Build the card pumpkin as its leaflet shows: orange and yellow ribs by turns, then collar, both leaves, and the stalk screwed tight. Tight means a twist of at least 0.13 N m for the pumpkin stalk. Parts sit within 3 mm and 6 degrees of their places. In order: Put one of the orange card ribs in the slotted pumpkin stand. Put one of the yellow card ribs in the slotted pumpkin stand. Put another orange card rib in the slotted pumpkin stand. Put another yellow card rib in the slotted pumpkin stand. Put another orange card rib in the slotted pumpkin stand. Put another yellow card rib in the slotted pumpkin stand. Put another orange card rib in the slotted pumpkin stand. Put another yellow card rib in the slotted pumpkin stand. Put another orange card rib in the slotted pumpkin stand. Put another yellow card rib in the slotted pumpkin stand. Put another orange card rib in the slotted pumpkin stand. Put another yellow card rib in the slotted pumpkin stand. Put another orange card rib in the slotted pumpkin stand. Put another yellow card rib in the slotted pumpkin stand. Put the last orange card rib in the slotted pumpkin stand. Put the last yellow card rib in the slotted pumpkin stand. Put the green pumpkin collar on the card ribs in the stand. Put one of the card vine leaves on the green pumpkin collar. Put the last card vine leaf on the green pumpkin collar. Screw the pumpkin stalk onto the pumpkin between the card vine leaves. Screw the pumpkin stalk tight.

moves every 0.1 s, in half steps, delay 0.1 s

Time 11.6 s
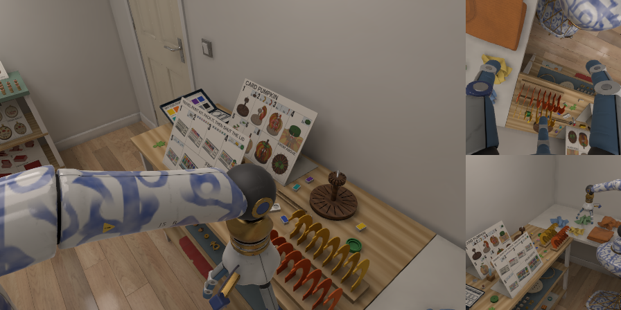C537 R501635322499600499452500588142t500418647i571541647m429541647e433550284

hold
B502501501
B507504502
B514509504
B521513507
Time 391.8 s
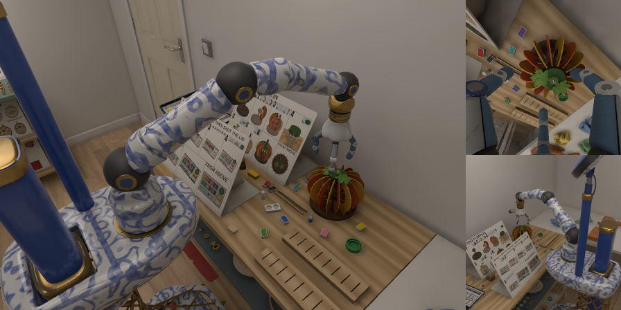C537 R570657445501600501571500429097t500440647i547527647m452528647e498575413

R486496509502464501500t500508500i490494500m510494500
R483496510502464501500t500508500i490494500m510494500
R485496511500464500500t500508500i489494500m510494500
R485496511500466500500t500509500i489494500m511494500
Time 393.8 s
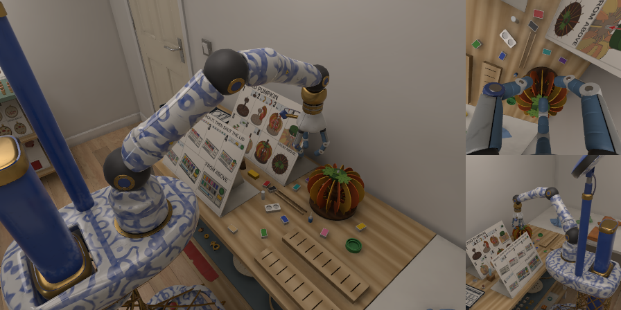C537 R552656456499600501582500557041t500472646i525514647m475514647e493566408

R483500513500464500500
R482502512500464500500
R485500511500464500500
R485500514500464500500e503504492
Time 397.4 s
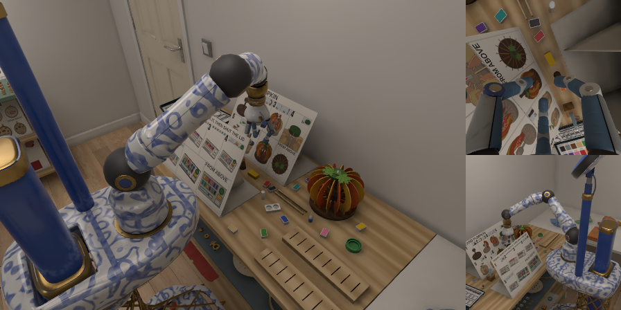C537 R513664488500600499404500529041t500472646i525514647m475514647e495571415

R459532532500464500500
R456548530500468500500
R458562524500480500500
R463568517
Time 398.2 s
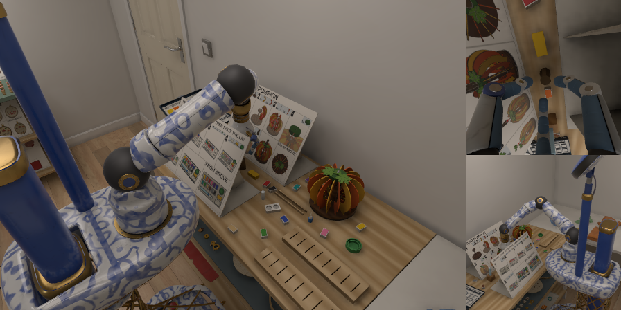C537 R499686497500600498400500503041t500472646i525514647m475514647e497582427

hold
R501502498
hold
R500500500
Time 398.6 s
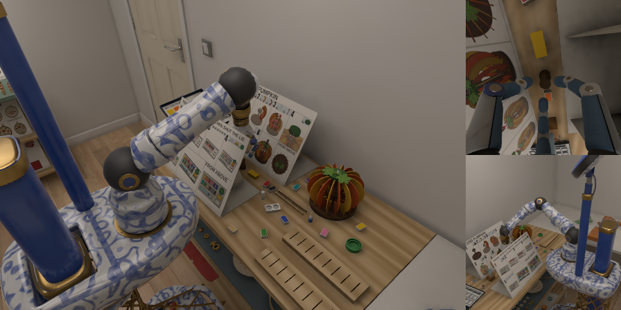C537 R499689497500600499400500503041t500472646i525514647m475514647e498584428

hold
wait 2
R500508500
R497518500
R496526499
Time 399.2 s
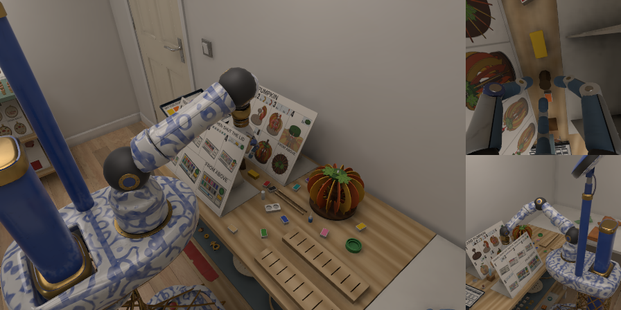C537 R499690497500600499400500504041t500472646i525514647m475514647e498584428

R497532498
R498528499
R497518500
hold
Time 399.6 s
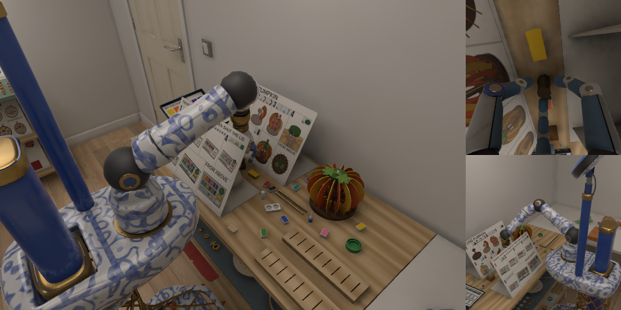C537 R498696497500600499400500503041t500472646i525514647m475514647e499588430

R500502500
hold
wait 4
Rt500505500i495498500m505497500
hold
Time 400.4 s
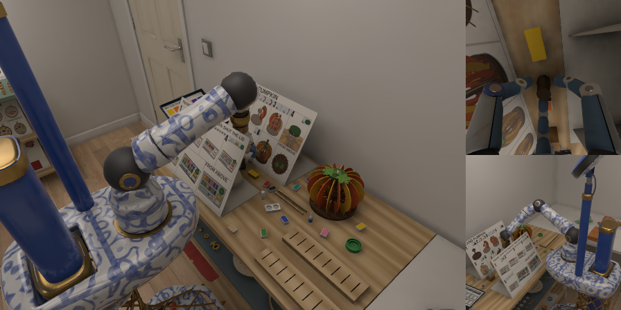C537 R498697497500600499400500504041t500472646i525514647m475514647e499588430

Rt500505500i495497500m505497500
Rt500505500i495497500m505497500
Rt500505500i495497500m505497500
Rt500505500i495497500m505497500
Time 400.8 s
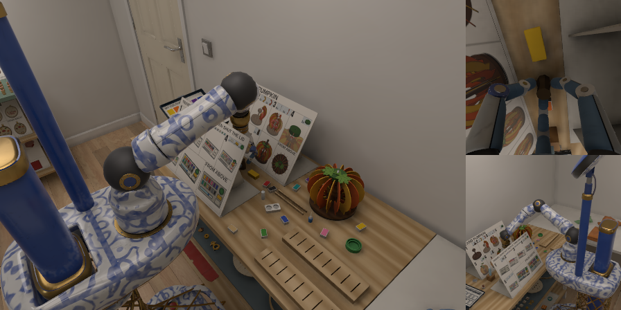C537 R498697497500600499400500504027t500479646i519511647m481511647e499588430

Rt500505500i495497499m505497499
Rt500505500i495497499m505497499
Rt500501500i498499499m503499499
Rt500506497i491495495m510495495
Rt500512493i483490490m517490490
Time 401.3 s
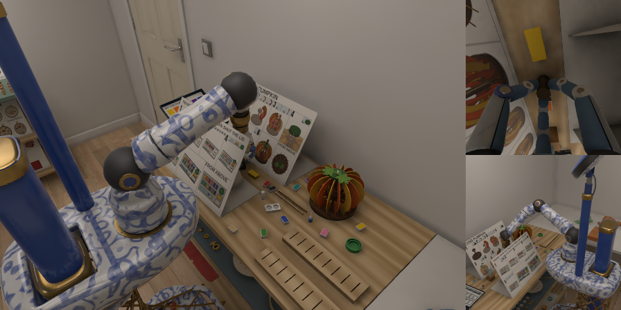C537 R498697497500600499400500504019t500483647i516509647m484509647e499588430

Rt500516491i479488487m521488486
Rm521488487
hold
Rt500514493m520488488
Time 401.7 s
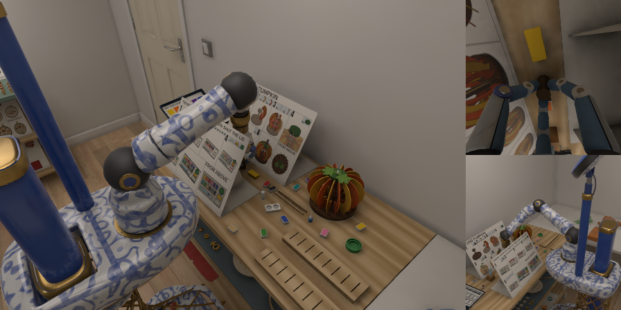C537 R498697497500600499400500504016t500484646i514508646m486508646e499588430

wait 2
R500490500
R500480500
R500462500
R501446498
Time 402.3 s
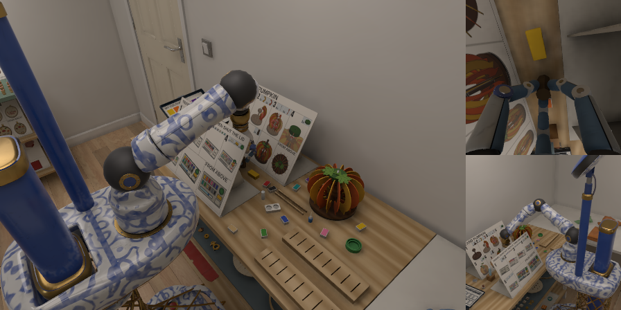C537 R498694497500600499400500504016t500484646i514508646m486508646e498587430

R510432497500498500500
R519422494499496502500
R534418487499494502500e498472462
R545418478500490500500e502476457
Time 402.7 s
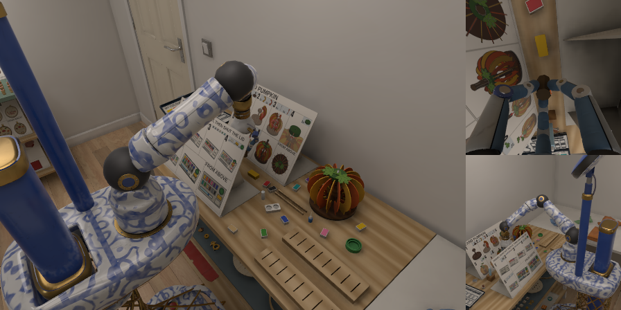C537 R501678496500600499400500501016t500484646i514508646m486508646e496579425

R556426467500488500500
R563434457499490502500
R567446445499490502500
R569454439500488500500
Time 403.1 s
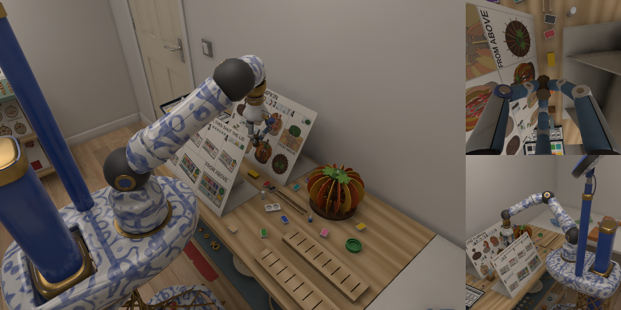C537 R514662488500600499400500493016t500484646i514508646m486508646e497574414

R567462438500488500500
R566468439498490499500i481490489
R569472439498490499500e509506457
R570476437500490500500
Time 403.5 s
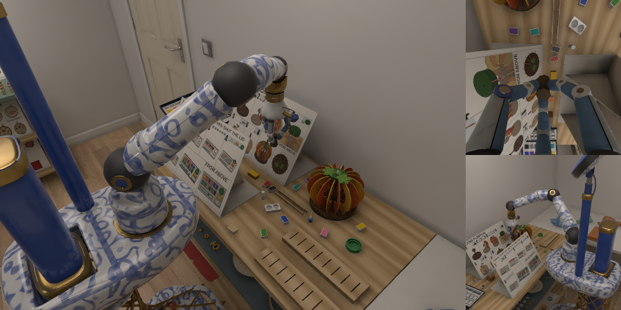C537 R529654474500600499401500485016t500484646i514508646m486508646e497571403

R575484438500492500500
R579490441498492499500
R580494444498492499500
R580496444500494500500
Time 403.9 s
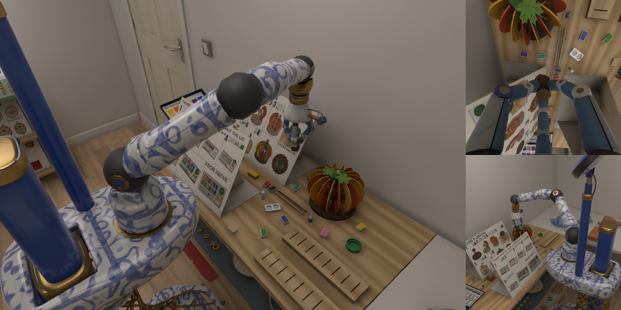C537 R546651461500600499402500478016t500484646i514508646m486508646e500574395

R580496444500496500500
R577496445498496499500
R574498449498496499500
R569502456500496497500e519540508
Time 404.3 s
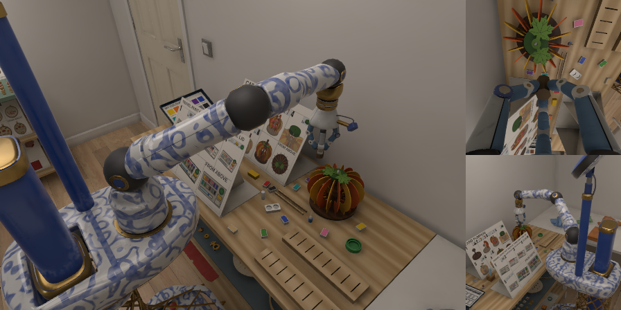C537 R564650449499600499403499474016t500484646i514508646m486508646e503581394

R556512467500496497500e517538510
R541522478
R523526489498498499500
R511524495
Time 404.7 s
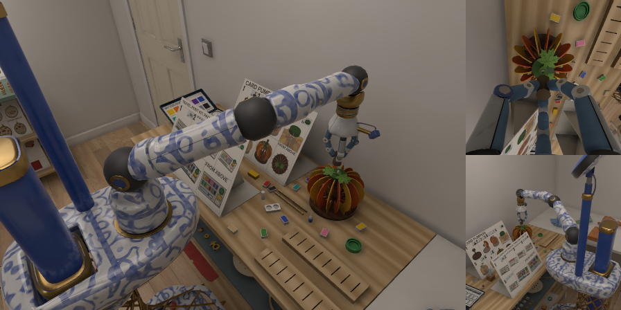C537 R575653442500600499404499472016t500484646i514508646m486508646e507589396

R504512501
hold
R499500502
hold
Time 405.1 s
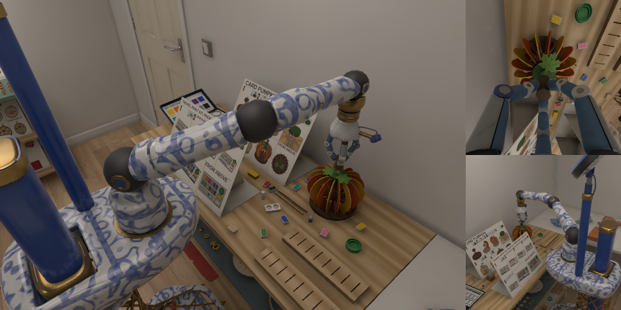C537 R576656442500600499404500472016t500484646i514508646m486508646e508591397

hold
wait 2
R501508496
R500514493
hold
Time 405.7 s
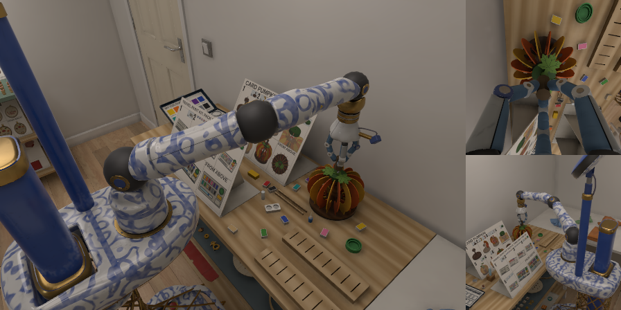C537 R576657441500600499404500472016t500484646i514508646m486508646e508591397

R500502497
hold
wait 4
R502500501
hold
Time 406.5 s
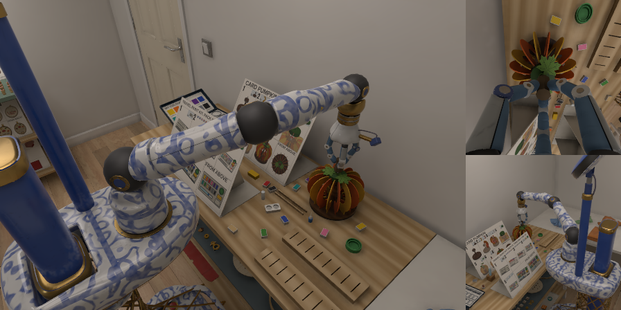C537 R576658441500600499404500472016t500484646i514508646m486508646e508591396

hold
R500500500
hold
Ri480491489
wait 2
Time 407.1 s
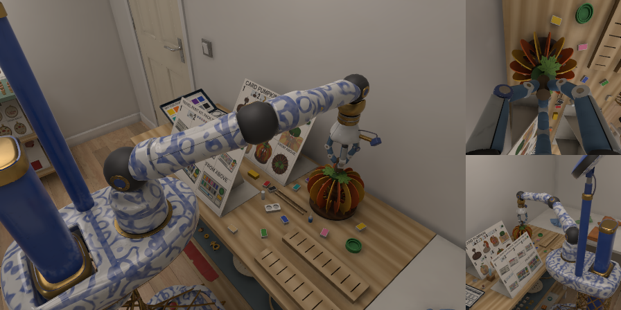C537 R576658441500600499404500472016t500484646i514508646m485508646e508592396

R502500501
R500500503
hold
R499500502
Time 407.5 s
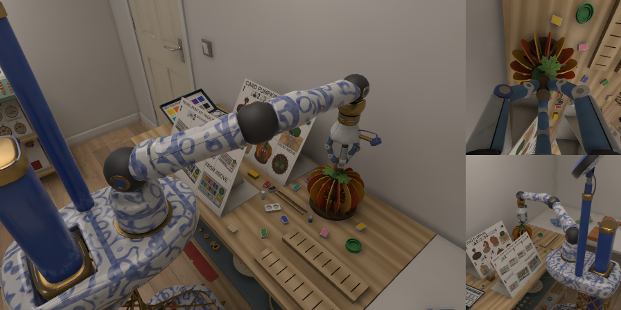C537 R576658441500600499404500472016t500484646i514508646m485508646e508592397

R500502500
R500504500
hold
R500502500
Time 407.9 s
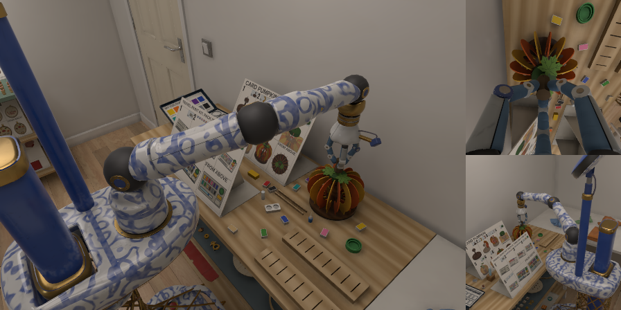C537 R576659441500600499404500472016t500484646i514508646m485508646e508592397

hold
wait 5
R500502500
hold
R499502502
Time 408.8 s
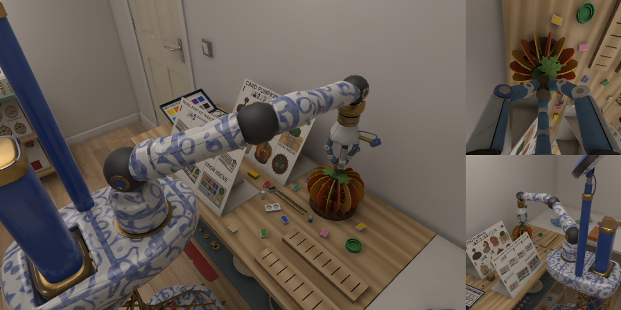C537 R576659441500600499404500472016t500484646i514508646m485508646e508592396

R499502502
R500502500
hold
hold
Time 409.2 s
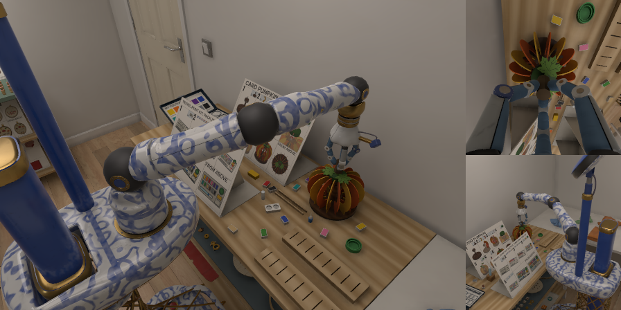C537 R576660441500600499404500472016t500484646i514509646m485508646e508592396

hold
hold
hold
R499500502500506500500
R500500500500512500500t499514492i481490489m521489487
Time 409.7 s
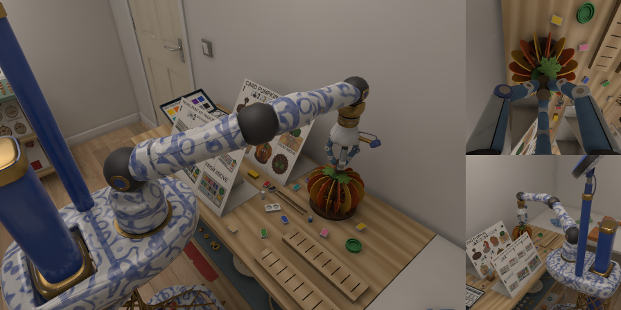C537 R576660441500600499404500472016t500484646i514508646m486508646e508592396

R500502500500518500500
R500502500500524500500
R500500500500528500500
R500500500500532500500
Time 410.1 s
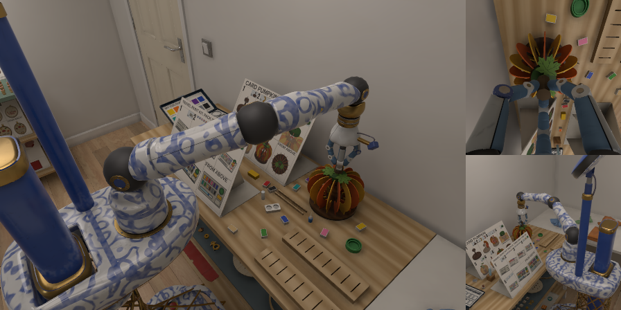C537 R576660441500600499401500488016t500484645i514508646m486509646e508592396

R500500500500534500500
R500500500500534500500
R500500500500534500500
R500500500500534500500
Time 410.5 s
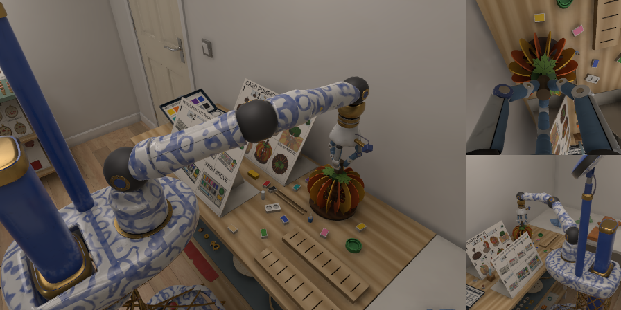C537 R576660441499600499401500513016t500484645i514508646m486509646e508591397

R500500500500532500500e500502497
R500500500500532500500
R500500500500534500500
R500500500498534499500
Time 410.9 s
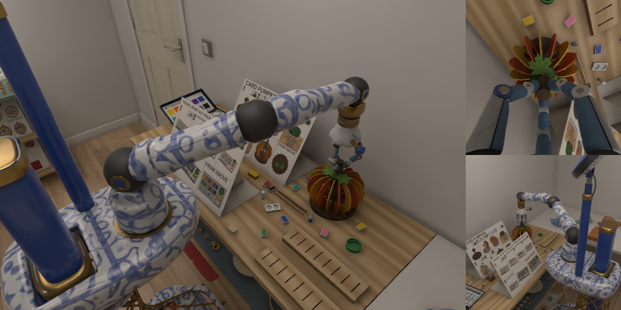C537 R576660441499600499408500538016t500484645i514508646m486509646e508591397

R500500500500532500500
R500502500500532500500
R503502500500534500500
R502502501500534500500i480491489m520487488
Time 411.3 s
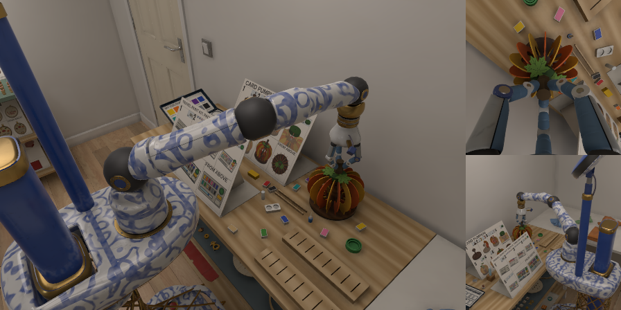C537 R576660441499600499420500560016t500484645i514508646m486509646e507590398

R500502500500534500500
R500502500500534500500
R500502500500532500500
R500502500500532500500
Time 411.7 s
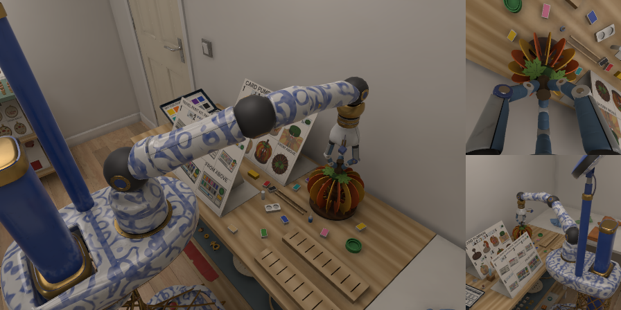C537 R576660441499600500439500579016t500484645i514508646m486508646e507589398

R500502500500534500500
R500502500500532500500
R500502500500528500500e503504500
R500502500499524502500e503504500
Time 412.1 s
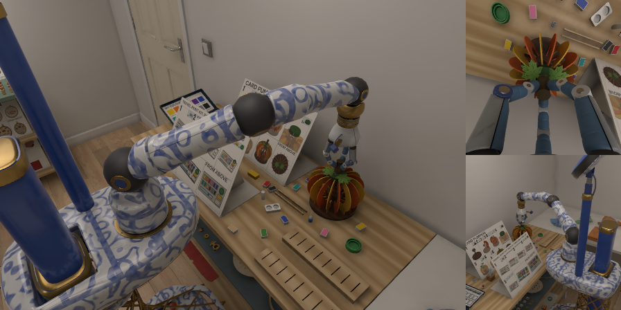C537 R576660441499600500460499592016t500484645i514508646m486508646e506588399

R500500500500516500500e502502501
R502500501500510500500e500500503
R500500500500506500500e500502503
Re502500501
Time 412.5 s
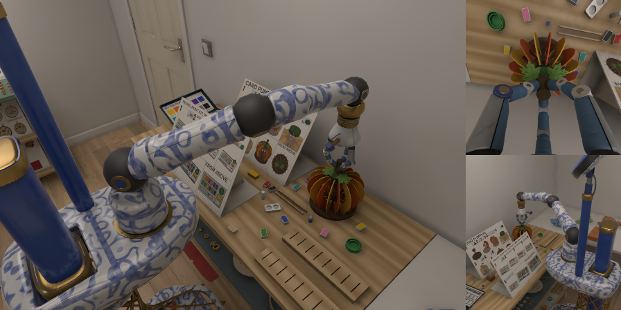C537 R576660441498600500471499596016t500484645i514508646m486508646e507588399

hold
hold
hold
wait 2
R502500501500506500500
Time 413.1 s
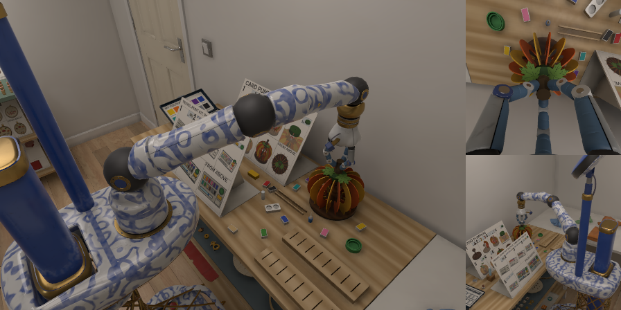C537 R576660441499600500472499596016t500484645i514508646m486508646e507588399

R502500501500514500500
R500500500500520500500
R500500500498524499500
R502500501498530499500
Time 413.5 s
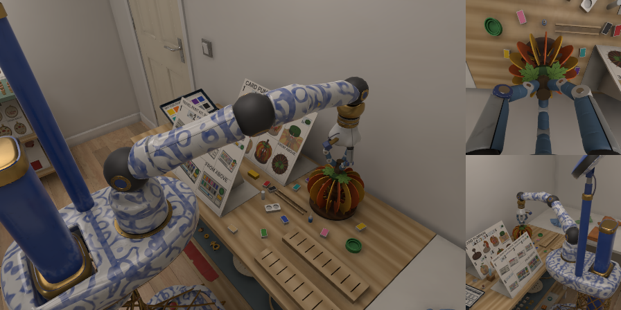C537 R576660441499600500483500599016t500484645i514508646m486508646e506588399

R502502501500534500500t499514493i479492489m520487487
R503502500500536500500
R503500500500536500500
R503500500500536500500
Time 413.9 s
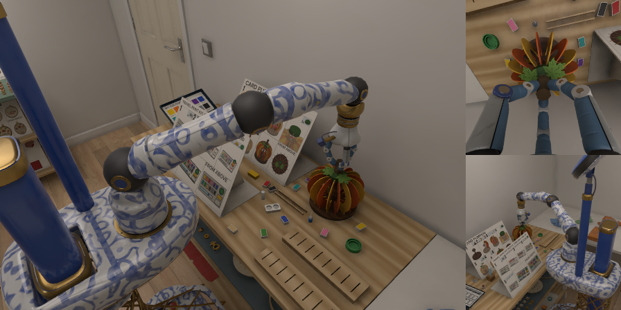C537 R576660441499600500509500600016t500484645i514508646m486508646e506587400

R503500500500536500500
R502500501500536500500
R502500501500536500500
R501502498500536500500
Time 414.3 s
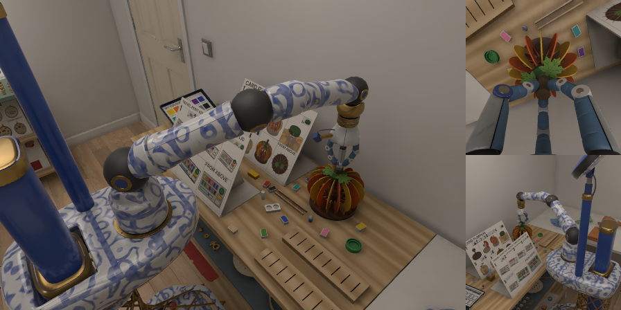C537 R576660441499600501536500593016t500484646i514508646m486508646e506587401

R501502498500536500500
R503502500500536500500
R503502500500536500500
R501502498500536500500e501500498
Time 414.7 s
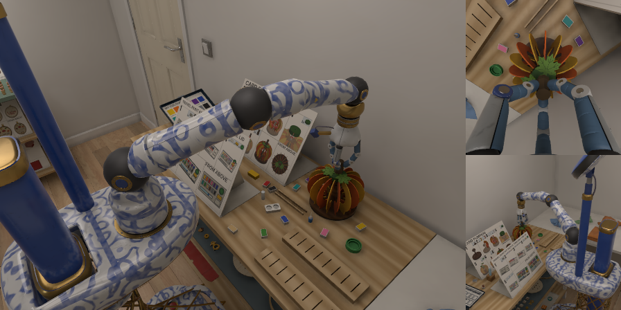C537 R576660441499600501560500580016t500484645i514508646m486508646e505586402

R501502498500536500500e502500497
R501502498500538500500
R501502498500536500500
R501502498500536500500
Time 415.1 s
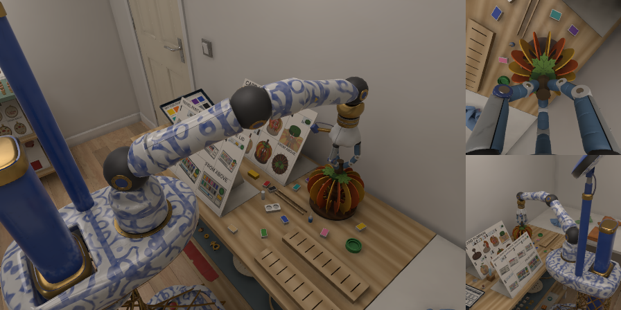C537 R575660441499600501580500560016t500484645i514508646m486508646e505585402

R501502498500536500500
R501502498500536500500
R501502498500536500500
R501502498500536500500
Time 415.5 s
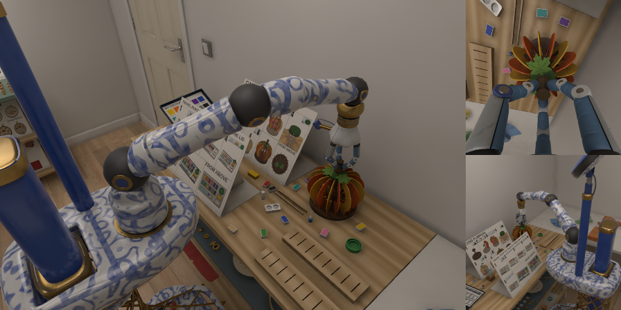C537 R575660441500600502593500536016t500484645i514508646m486508646e505584403

R501504498500536500500
R501504498500536500500
R501502498499536502500
R501502498499536502500
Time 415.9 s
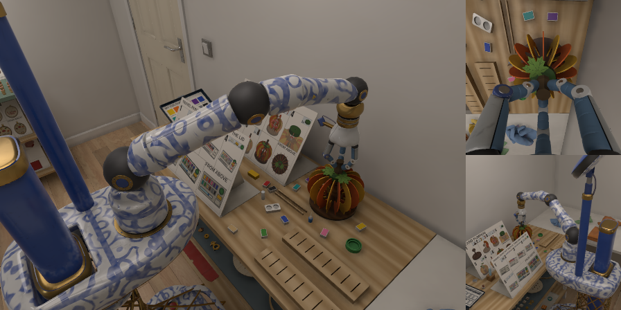C537 R575660441500600502600500509016t500484645i514508646m486508646e504584404

R501502498500536500500
R500502497500532500500
R500502497500524500500
R500502497500518500500
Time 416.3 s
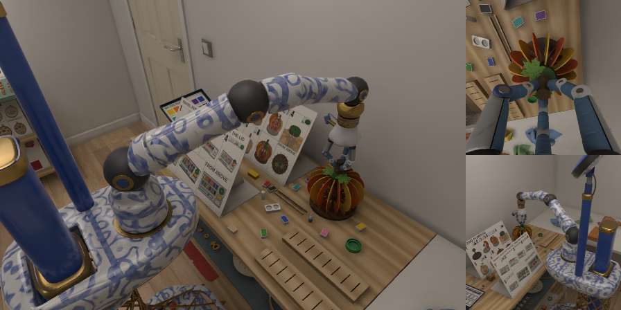C537 R575660441500600502599500484016t500484645i514508646m486508646e504583406

R500500497500512500500
R500500497500506500500
hold
hold
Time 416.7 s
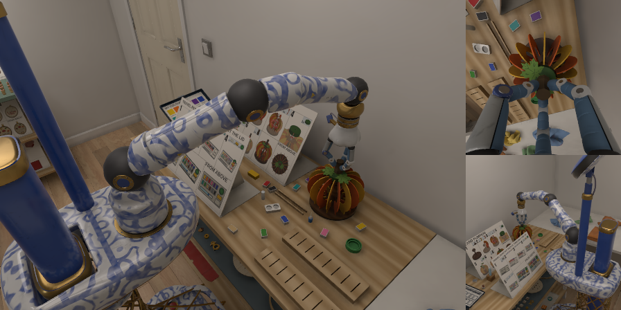C537 R575660441500600502597500477016t500484645i514508646m486508646e504583406

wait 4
R500502500500506500500
R500502500500512500500
R500502500499518502500e503506500
R502502501499524502500e503506500
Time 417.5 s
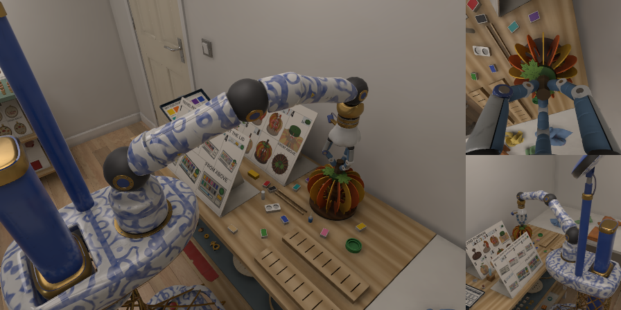C537 R575660441501600502596500472016t500484645i514508646m486508646e504583406

R500504500500530500500e500502503
R499504502500534500500
R499504502500534500500
R500504503500534500500
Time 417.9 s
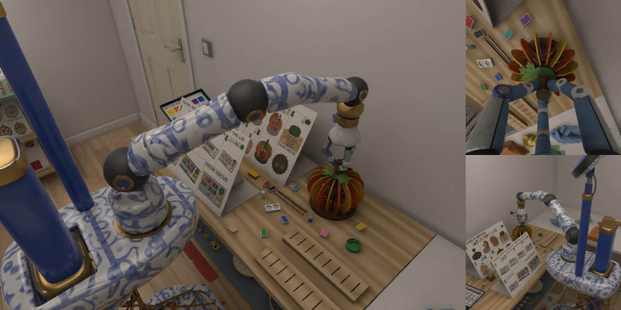C537 R575660441501600501588500452016t500484645i514508646m485508646e504583407

R500504500500534500500
R500504500500534500500t499514493i481491488
R500504500500534500500
R499504502500534500500
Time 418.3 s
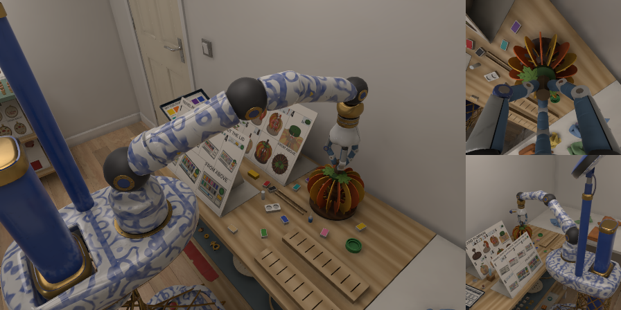C537 R576660441501600501572500431016t500484645i513508646m485507646e503582408

R499504502500534500500
R502504501502536501500
R500504500500536500500
R499504502500534500500
